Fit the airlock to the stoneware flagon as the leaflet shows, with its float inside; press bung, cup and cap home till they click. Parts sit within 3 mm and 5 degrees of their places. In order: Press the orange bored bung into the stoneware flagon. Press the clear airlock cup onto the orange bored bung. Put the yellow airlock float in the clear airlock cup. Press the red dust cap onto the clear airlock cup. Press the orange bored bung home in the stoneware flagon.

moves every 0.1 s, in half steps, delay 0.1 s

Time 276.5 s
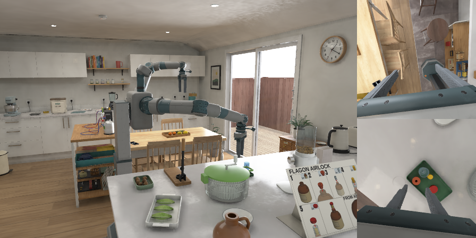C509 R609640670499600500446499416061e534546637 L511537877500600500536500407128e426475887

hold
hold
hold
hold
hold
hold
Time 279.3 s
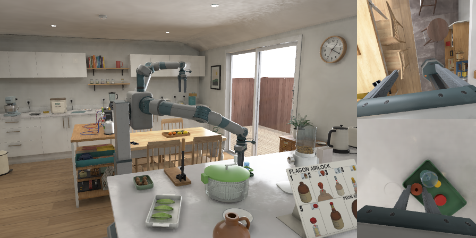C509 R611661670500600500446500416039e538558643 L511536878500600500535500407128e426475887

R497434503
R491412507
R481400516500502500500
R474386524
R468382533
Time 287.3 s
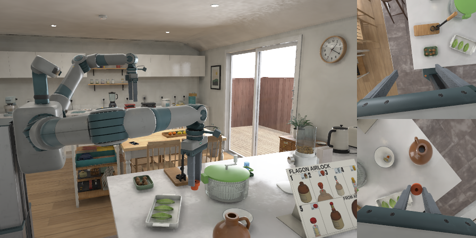C509 R516599471499600500447500415039e452530415 L425536658499600500539500408128e340475665

B497475500
B498481500
B499487500
B499492500
hold
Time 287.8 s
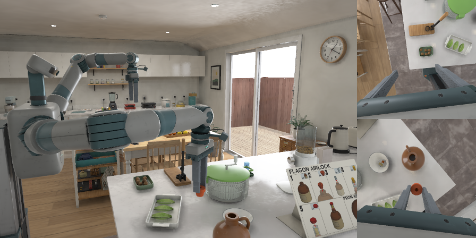C509 R519599459499600500448500415039e456530403 L429536646500600500539500408128e343475653

hold
hold
hold
hold
R525502491
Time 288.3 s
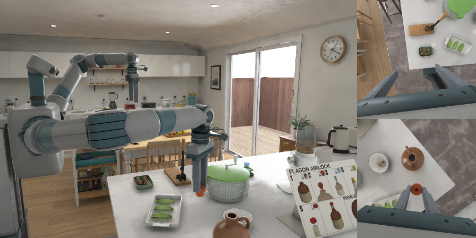C509 R519599459499600500448500415039e456530402 L428537646500600500539500408128e343475652

R556506487
R581510482
R594516479
R596524478
R592532478
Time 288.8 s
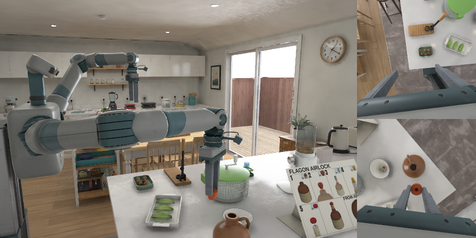C509 R532601456498600501448500415039e461531410 L429537646500600500539500408128e343475652

R571540482500502496500
R547544487
R523538492
R506528496
R498518499
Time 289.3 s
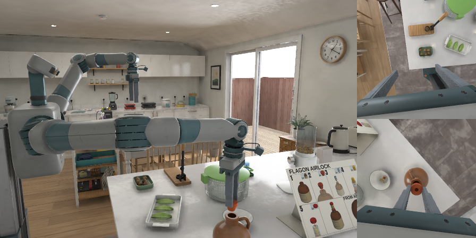C509 R547610453499600501447500415039e468536420 L429537646500600500539500408128e343475652

R496510500
R497504501
hold
hold
R496498500
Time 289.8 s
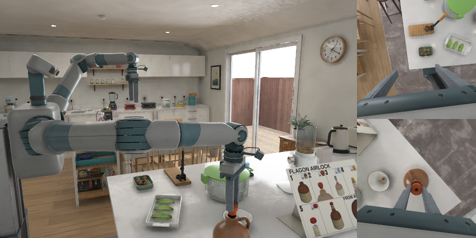C509 R548613453500600500447500415039e468538420 L429537646500600500539500408128e343475652

hold
hold
R497500501
R497506501
R497514503
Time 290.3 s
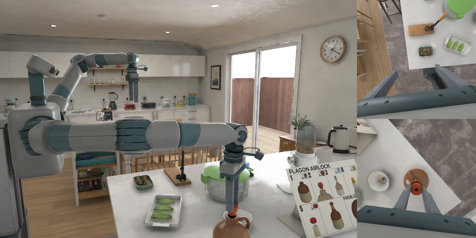C509 R547614453500600500447500415039e468538420 L429536646500600500539500408128e343475652

R497520501
R497524501e506506511
R496524500
R496524500
R496522500
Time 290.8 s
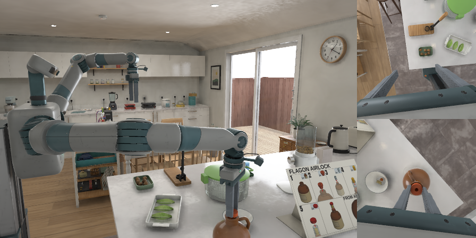C509 R547619453500600501447500415039e469539420 L429537646500600500539500408128e343475652

hold
R496514498
hold
hold
R496508498499500502518
R496500498
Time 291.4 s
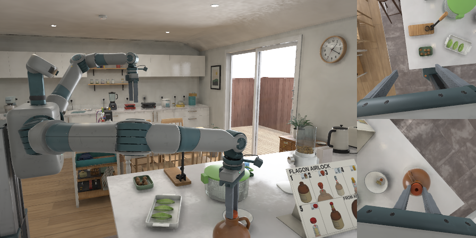C509 R547620453501600501447501415039e469540420 L428537646500600500539500408128e343475652

R498468499
R493436501
R478422501
R459422504
R432424506500498500500
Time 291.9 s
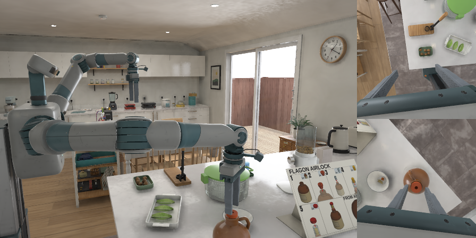C509 R547613453500600500447500415057e468537419 L429537646499600500539500408128e343475652

R409424509500498500504
R395422508
R390424508e451472440
R399434507
R419448507
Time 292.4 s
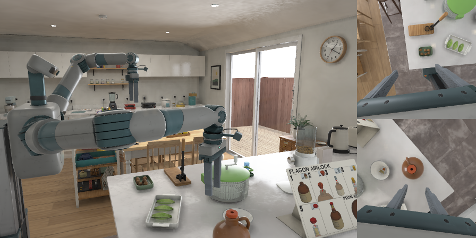C509 R528596454501600500448501415061e457530405 L429536646500600500539500408128e343475652

R450468505
hold
R492496503
hold
R496498500
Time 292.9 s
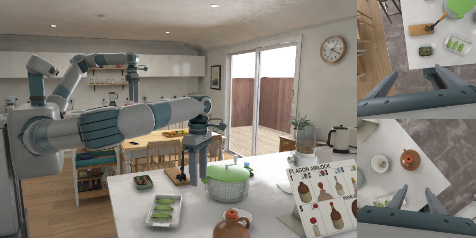C509 R518590455501600500448500415061e453528399 L429537646500600500539500408128e343475652

hold
hold
R494496500
hold
R496498500
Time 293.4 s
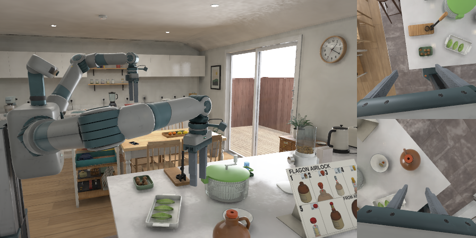C509 R517589455500600500448500415061e453528399 L428536646500600500539500408128e343475652

hold
hold
B500501500
B501505500
B501512500
R496496505 B502518500
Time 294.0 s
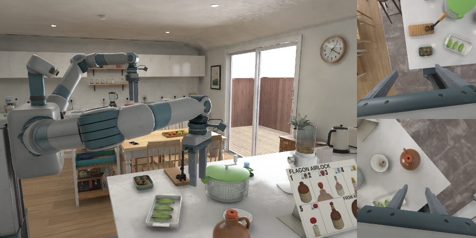C509 R517590455500600500448500415061e452528400 L428536646500600500539500408128e343475653

B503524500
B504529500
B504535499
B504540499
B505545499
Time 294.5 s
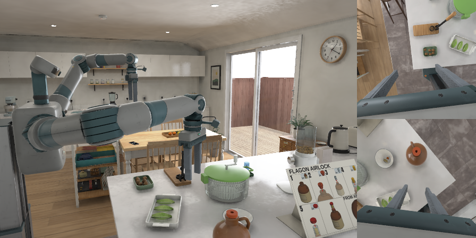C509 R513589469500600500448500415061e448528414 L425537660500600500539500408128e339476667

B506549500
B506554500
B506558500
B507561499
B508564499
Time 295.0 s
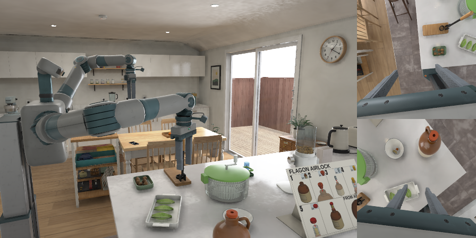C509 R505590496500600500448500415061e440528440 L417536687499600500539500408128e332476694

B508567499
B508569500
B508570500
B508571499
B508572499
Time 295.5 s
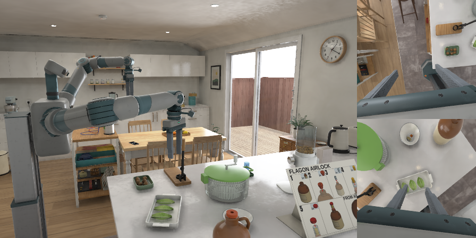C509 R495590531500600500447500415061e430528476 L407536723500600500539500408128e322475729

B509573499
B509572499
B508571499
B508570500
B508568500
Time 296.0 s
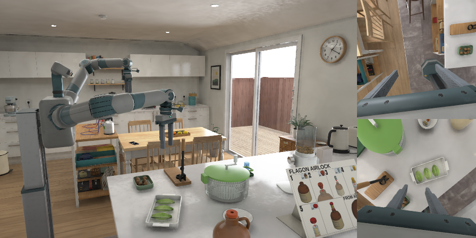C509 R484589569500600500447500415061e418528514 L397537761500600500538500408128e312475768

B507565499
B507562499
B507559500
B506555500
B506551499
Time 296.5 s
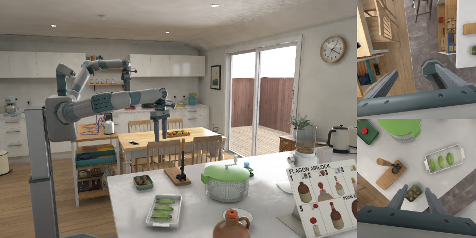C509 R474589603500600500447500415061e409528548 L387537795500600500538500408128e302475802

B506547499
B505542500
B504536500
B503531500
B503526499
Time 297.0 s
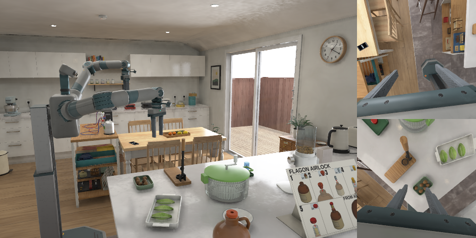C509 R467589627500600500447500415061e402528571 L381537820500600499538500408128e296475826

B502520499
B502514500
B501508500
B501502500
B504500500
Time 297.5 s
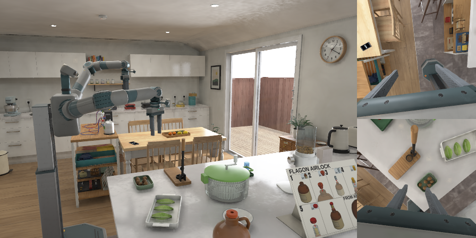C509 R464589637500600500447500415061e399528581 L378537829500600499538500407128e293475836

B508500500
B513500500
B519500500
B524500499
B528500499
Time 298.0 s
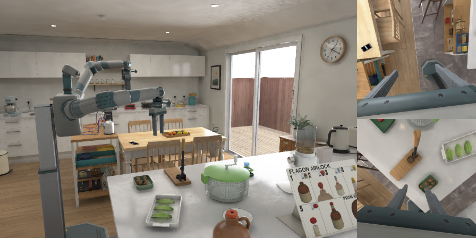C509 R469589638500600500447500415061e404528583 L383536830500600500538500408128e299475837

B532500500
B536500499
B540500499
B544500499
B547500499
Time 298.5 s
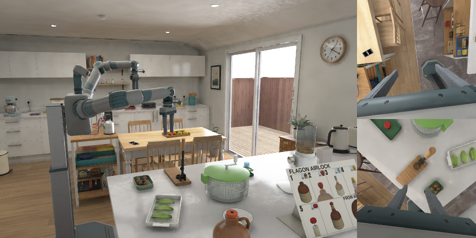C509 R486589644500600500446500416061e421528590 L401536837500600500538500407128e316475844

B549500499
B552500499
B554500499
B555500499
B556500499
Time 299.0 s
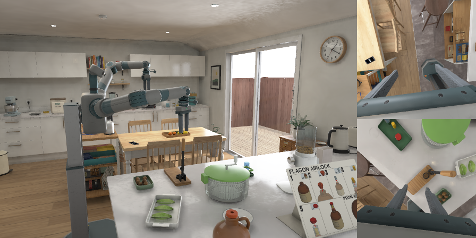C509 R512590654500600500446500416061e446528599 L427537847500600500537500407128e342475855

B557500499
B557500499
B557500499
B556500499
B555500499
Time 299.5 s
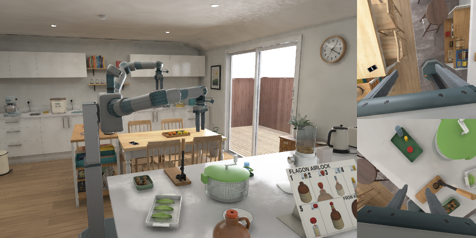C509 R541590665500600500446500416061e475528610 L457537858500600500537500407128e372475866

B554500499
B552500499
B549500499
B546500499
B543500499
